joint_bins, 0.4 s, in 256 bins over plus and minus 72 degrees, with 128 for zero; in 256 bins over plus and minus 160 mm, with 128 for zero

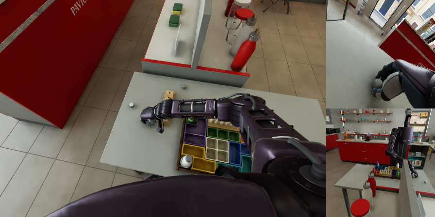R joints 47 28 -93 87 41 -31 14, 422 16 15, 0 0 -100, 49 87 0, 21, tips 13 20 105, 20 54 105, 5 53 105, -8 34 55, -18 33 50. Torso joints 846. Base. Camera 116 -12 699, 48 -7 -88, -15 -99 0

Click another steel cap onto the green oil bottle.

128 128 128 128 128 128 128 11 128 138 125 127 123 126 127 123 126 128 128 126 129 128 126 128 128 128 128
